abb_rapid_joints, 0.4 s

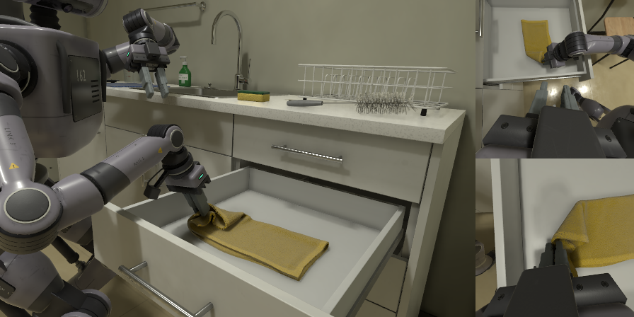R joints 31 38 -44 117 42 -82 0, 442 -155 672, 38 26 -89, 77 -62 15, 7. L joints 113 21 -83 122 92 -66 47, 328 -47 943, 29 -50 -82, -86 -50 0, 28. Torso joints 202. Camera 432 -877 998, 13 96 -26, 99 -12 5
T_ROB_R: MoveAbsJ [30.7,38.0,-43.8,117.1,42.0,-82.1,-0.3], vmax, fine, tool0;
T_ROB_R: g_MoveTo 7.4;
T_ROB_L: MoveAbsJ [113.3,21.5,-82.7,121.6,91.9,-66.2,47.2], vmax, fine, tool0;
T_ROB_L: g_MoveTo 28.2;
Set_torso [201.8];

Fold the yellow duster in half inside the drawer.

T_ROB_R: MoveAbsJ [30.8,38.0,-44.0,117.1,41.7,-82.4,-0.2], vmax, fine, tool0;
T_ROB_R: g_MoveTo 33.4;
